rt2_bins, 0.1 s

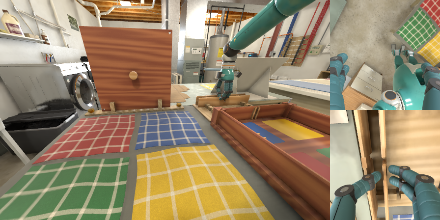R 356 -709 65, 0 0 -100, -81 59 0, 13, tips 0 -15 145, 12 14 146, -12 15 147. L 333 286 526, 0 0 -100, 0 -100 0, 126, tips 0 75 145, 12 -74 147, -12 -74 147. Base. Head -46 25. Camera 172 -66 258, 63 -65 -42, -72 -70 0

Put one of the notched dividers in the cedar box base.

0 128 128 127 128 128 128 239 128 130 128 128 125 128 128 125 128 128 128 128 128 128 128 0 128 128 128 128 128 128 128 128 128 128 128 128 128 128
